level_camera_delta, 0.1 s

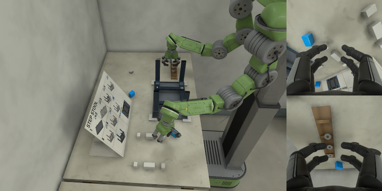R 174 952 1274, 3 97 23, -99 0 12, 31, tips 18 -24 130, 18 24 130, -18 24 131, -18 -24 130. L 66 932 618, -12 99 12, -73 0 -68, 37, tips 18 26 146, 18 -27 146, -18 -26 146, -18 27 146. Base. Camera 1874, -3 71 70, 100 4 0

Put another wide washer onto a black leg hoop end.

R519521509501496501500i500500500m500500500r500500500 L500500500500500500499t500499500i500500500m500500500r500500500 B500500500
